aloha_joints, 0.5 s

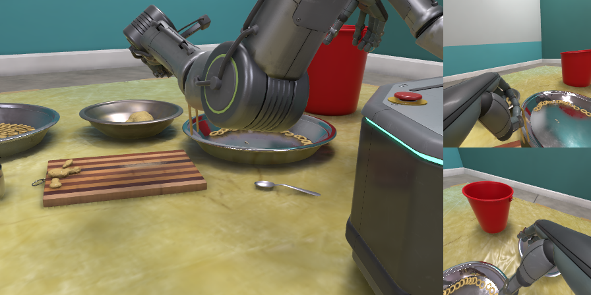R joints 28 -1 105 -33 -108 84, 673 -282 280, 40 13 -91, 10 -99 -10, 114, tips 18 -13 147, 25 124 148, 5 125 149, -15 125 145, -33 123 122. L joints 23 11 80 54 -50 -13, 741 147 203, 20 -59 -78, -91 19 -38, 0, tips 21 -47 128, 23 -62 130, 8 -53 79, -12 -49 70, -26 -48 64. Torso joints 130. Camera -161 684 386, 78 -54 -31, -57 -82 1
[0.410, 0.190, 1.401, 0.944, -0.866, -0.231, 0.00, 0.021, -0.047, 0.128, 0.023, -0.062, 0.130, 0.008, -0.053, 0.079, -0.012, -0.049, 0.070, -0.026, -0.048, 0.064, 0.489, -0.014, 1.837, -0.583, -1.882, 1.474, 1.00, 0.018, -0.013, 0.147, 0.025, 0.124, 0.148, 0.005, 0.125, 0.149, -0.015, 0.125, 0.145, -0.033, 0.123, 0.122, 0.130]

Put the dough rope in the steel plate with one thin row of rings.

[0.529, -0.029, 1.214, 0.774, -0.741, -0.239, 0.00, 0.021, -0.051, 0.127, 0.023, -0.058, 0.128, 0.008, -0.053, 0.079, -0.012, -0.050, 0.071, -0.026, -0.048, 0.064, 0.489, -0.013, 1.837, -0.583, -1.882, 1.474, 1.00, 0.018, -0.013, 0.147, 0.025, 0.124, 0.148, 0.005, 0.125, 0.149, -0.015, 0.125, 0.145, -0.033, 0.123, 0.122, 0.130]
